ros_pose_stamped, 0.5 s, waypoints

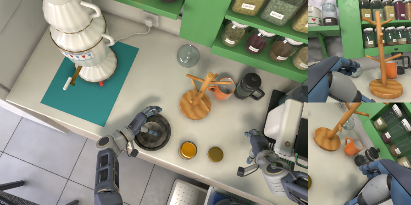R 465 162 1172, 0 0 -100, 96 28 0, 81, tips 13 -10 103, 18 89 104, 3 89 105, -11 90 102. L 452 505 1100, 42 -73 -53, -87 -16 -47, 81, tips 13 11 103, 18 -89 104, 3 -89 105, -11 -90 102. Camera 242 433 2065, 28 11 -95, 36 -93 0
right_pose: {position: {x: 0.4645, y: 0.1623, z: 1.1722}, orientation: {x: 0.600, y: 0.800, z: 0.000, w: 0.001}}
right_gripper: {position: 0.0806}
right_thumb: {thumb_x: 0.0125, thumb_y: -0.0103, thumb_z: 0.1033}
right_index: {index_x: 0.0177, index_y: 0.0890, index_z: 0.1043}
right_middle: {middle_x: 0.0033, middle_y: 0.0895, middle_z: 0.1053}
right_ring: {ring_x: -0.0105, ring_y: 0.0899, ring_z: 0.1022}
left_pose: {position: {x: 0.4524, y: 0.5053, z: 1.0999}, orientation: {x: 0.598, y: -0.639, z: 0.471, w: 0.110}}
left_gripper: {position: 0.0806}
left_thumb: {thumb_x: 0.0130, thumb_y: 0.0108, thumb_z: 0.1032}
left_index: {index_x: 0.0179, index_y: -0.0890, index_z: 0.1041}
left_middle: {middle_x: 0.0031, middle_y: -0.0894, middle_z: 0.1050}
left_ring: {ring_x: -0.0108, ring_y: -0.0903, ring_z: 0.1019}

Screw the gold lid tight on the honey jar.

right_pose: {position: {x: 0.4308, y: 0.2274, z: 1.0534}, orientation: {x: 0.438, y: 0.899, z: -0.001, w: -0.002}}
left_pose: {position: {x: 0.3594, y: 0.4471, z: 1.0596}, orientation: {x: 0.669, y: -0.440, z: 0.514, w: 0.307}}
left_thumb: {thumb_x: 0.0131, thumb_y: 0.0101, thumb_z: 0.1035}
left_index: {index_x: 0.0178, index_y: -0.0884, index_z: 0.1041}
left_middle: {middle_x: 0.0031, middle_y: -0.0896, middle_z: 0.1050}
left_ring: {ring_x: -0.0107, ring_y: -0.0900, ring_z: 0.1016}
